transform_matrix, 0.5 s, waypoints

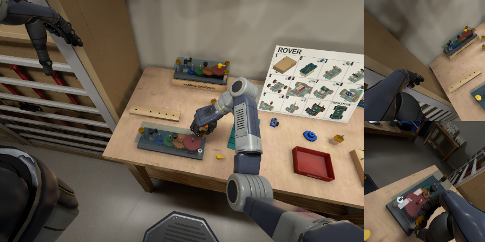R 475 7 84, 0 0 -100, -34 94 0, 19, tips 18 29 124, 24 63 125, 6 64 124, -11 43 56, -22 42 51. L 406 374 434, 0 0 -100, -100 0 0, 96, tips 15 12 123, 21 -106 124, 4 -106 125, -13 -107 122, -28 -104 102. Base. Head 12 55. Camera 103 16 685, 56 12 -82, 21 -98 0
right matrix: -0.942 -0.336 0.000 0.475 -0.336 0.942 -0.004 0.007 0.001 -0.004 -1.000 0.084; gripper: 0.019; thumb: 0.018 0.029 0.124; index: 0.024 0.063 0.125; middle: 0.006 0.064 0.124; ring: -0.011 0.043 0.056; little: -0.022 0.042 0.051
left matrix: 0.000 -1.000 -0.003 0.406 -1.000 0.000 -0.002 0.374 0.002 0.003 -1.000 0.434; gripper: 0.096; thumb: 0.015 0.012 0.123; index: 0.021 -0.106 0.124; middle: 0.004 -0.106 0.125; ring: -0.013 -0.107 0.122; little: -0.028 -0.104 0.102
base: 0.000 0.000 0.000
head: 0.209 0.961

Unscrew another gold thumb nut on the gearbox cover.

right matrix: -0.939 -0.343 0.001 0.476 -0.343 0.939 -0.004 0.007 0.000 -0.004 -1.000 0.086; gripper: 0.033; thumb: 0.016 0.022 0.124; index: 0.024 0.070 0.125; middle: 0.006 0.070 0.125; ring: -0.011 0.042 0.060; little: -0.021 0.039 0.055
left matrix: 0.000 -1.000 -0.003 0.406 -1.000 0.000 -0.003 0.374 0.003 0.003 -1.000 0.434
head: 0.208 0.959
